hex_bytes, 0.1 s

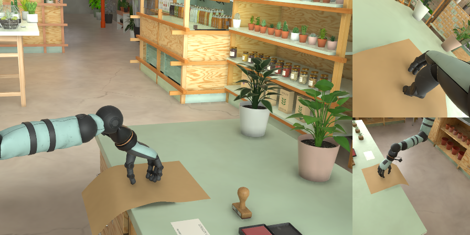R -83 567 1195, 1 100 0, 81 -1 59, 42, tips 15 19 124, 23 76 125, 5 76 125, -13 76 122, -34 76 110. Base. Camera 1482, 1 30 95, 100 -4 0

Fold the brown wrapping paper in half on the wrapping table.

800800800800800800B74800800800800800800800800800800800800800800800800800800
